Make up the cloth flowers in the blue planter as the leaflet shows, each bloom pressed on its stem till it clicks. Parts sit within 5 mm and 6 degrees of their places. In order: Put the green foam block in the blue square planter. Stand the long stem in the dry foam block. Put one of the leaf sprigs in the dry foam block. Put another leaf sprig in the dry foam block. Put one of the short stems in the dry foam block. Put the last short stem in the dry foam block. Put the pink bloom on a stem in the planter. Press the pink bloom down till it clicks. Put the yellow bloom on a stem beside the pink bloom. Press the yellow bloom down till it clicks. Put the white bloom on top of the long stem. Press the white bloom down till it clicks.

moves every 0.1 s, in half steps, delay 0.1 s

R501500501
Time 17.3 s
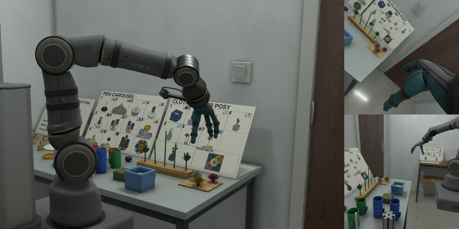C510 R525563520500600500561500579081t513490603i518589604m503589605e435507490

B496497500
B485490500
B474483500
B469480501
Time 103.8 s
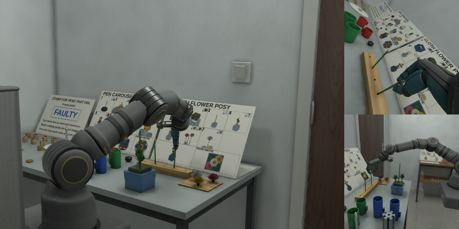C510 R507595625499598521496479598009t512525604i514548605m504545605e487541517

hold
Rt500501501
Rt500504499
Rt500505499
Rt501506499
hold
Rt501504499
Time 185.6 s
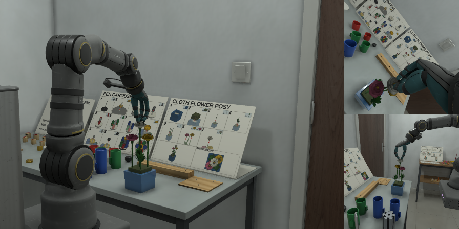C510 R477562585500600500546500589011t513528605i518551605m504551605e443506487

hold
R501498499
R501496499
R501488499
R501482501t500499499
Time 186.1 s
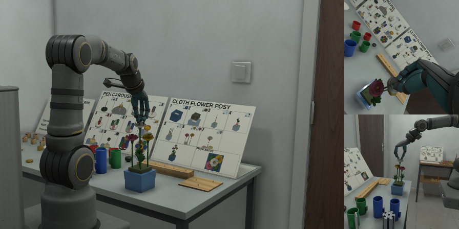C510 R477562585500600500546500589010t513528605i518551605m504552606e443506487

R501476501m500499500
R501474501
hold
R501488499t500500501
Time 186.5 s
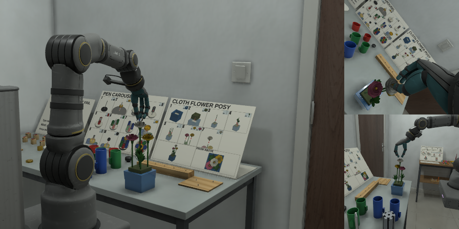C510 R477558585500600500546500589011t513527604i518551605m504551606e442506486

hold
hold
hold
hold
R505504485
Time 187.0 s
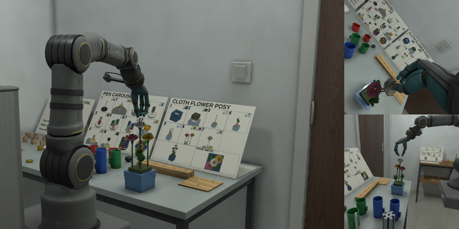C510 R477557585500600500546500589011t513528605i518551605m504551606e442506486

R506512468
R508522444
R507530431
R507538442
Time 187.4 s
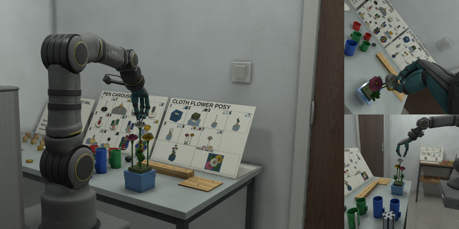C510 R477560579500600500546500589011t513528605i518551605m504551606e440506481

R506540465
R503532489
R503518503
R501508507
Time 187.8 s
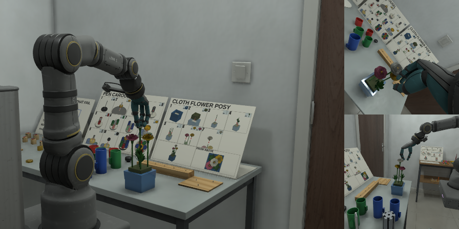C510 R478565575500600500546500589011t513528605i518551605m504551606e439506479

R501502510
R500500508
R500500508
R501500507
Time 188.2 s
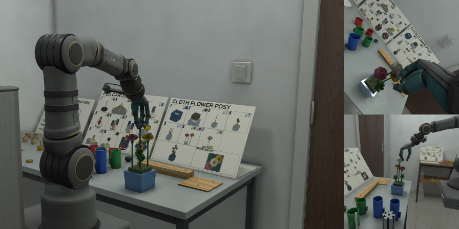C510 R477565576500600500546500589011t513528605i518551605m504551606e439506480

R501500504
hold
hold
R503496494
R503490492
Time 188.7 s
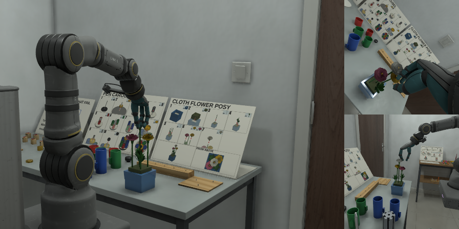C510 R477565577500600500546500589011t513528605i518551605m504551606e439506480

R503470492
R501454499
R499456523
R497470544
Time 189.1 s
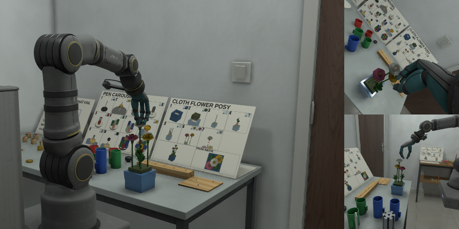C510 R477560576500600500546500589011t513528605i518551605m504551606e439506479

R497486557
R499496555
R498500540
R499502523
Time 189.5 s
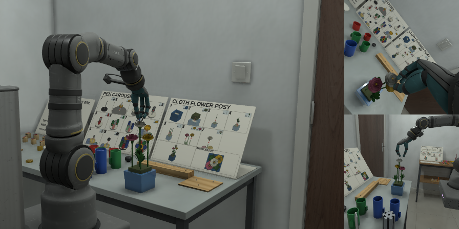C510 R477559584500600500546500589011t513528605i518551605m504551606e442506486

hold
hold
hold
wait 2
R501484499t500495500i500505500m500505500
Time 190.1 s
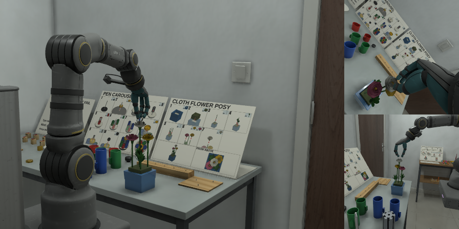C510 R477559585500600500546500589011t513528605i518551605m504551606e443506487

R502468496t500490500i500510500m500511500
R496442484t500485500i500515500m500515500
R492426467t500483500i500517500m500516500
R483422440t500482500i500518500m500517500
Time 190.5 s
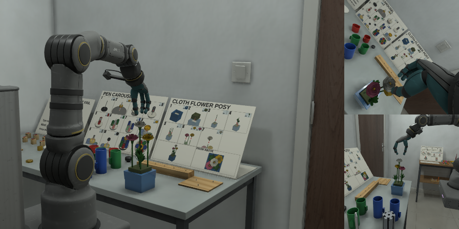C510 R476552584500600500546500589040t513513605i518566606m504566606e442506485

R473430414t500482500i500518500m500518500
R468446399t500482498i500514499m500518499
R465462396i500509499
R472476412i500506498
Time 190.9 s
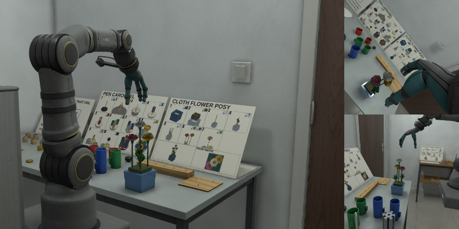C510 R472543570501600501546499589081t513492604i518586605m503587605e435507473

R480486434
R489494461
hold
R499500493
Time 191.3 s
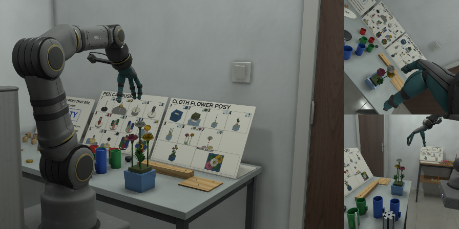C510 R469541562500600500546499589081t513490603i518586605m503589605e432509465

hold
hold
hold
hold
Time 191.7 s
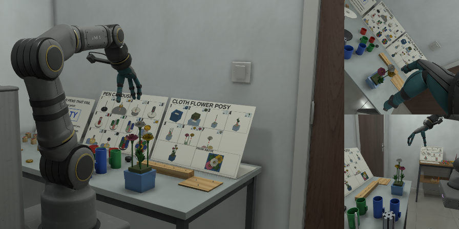C510 R469541562500600500546500589081t513490603i518586605m503589605e431509465

hold
hold
hold
hold
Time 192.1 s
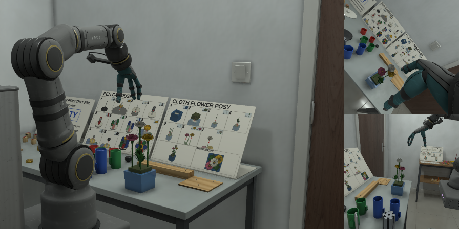C510 R469541562500600500546500589081t513490603i518586605m503589605e431509465

hold
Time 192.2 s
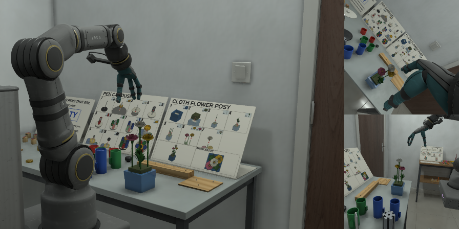C510 R469541562500600500546500589081t513490603i518586605m503589605e431509465

hold
hold
hold
hold
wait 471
done
